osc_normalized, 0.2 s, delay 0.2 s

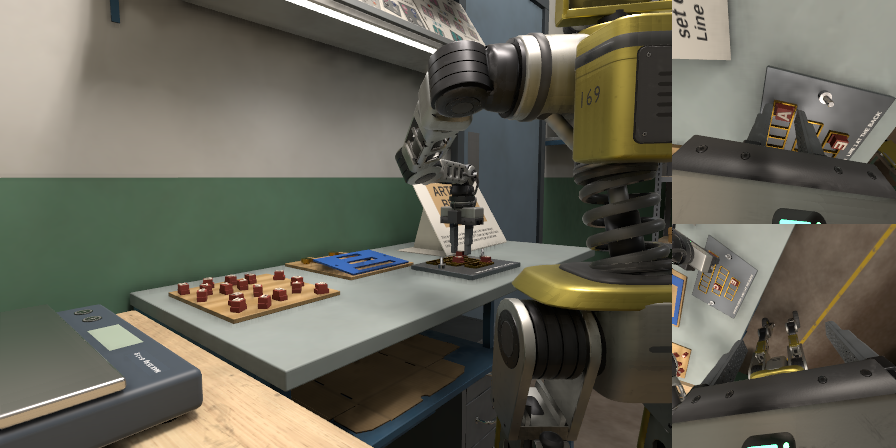R 382 -129 374, 0 0 -100, 0 -100 0, 110. L 566 84 38, 0 1 -100, -74 -67 -1, 32. Base. Camera -623 392 227, 99 4 -9, 4 -100 -2

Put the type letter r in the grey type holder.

[0.000, 0.000, 0.000, 0.000, 0.000, 0.000, -1.00, -0.118, 0.146, 0.037, 0.000, 0.012, -0.095, 0.42, 0.000, 0.000, 0.000]
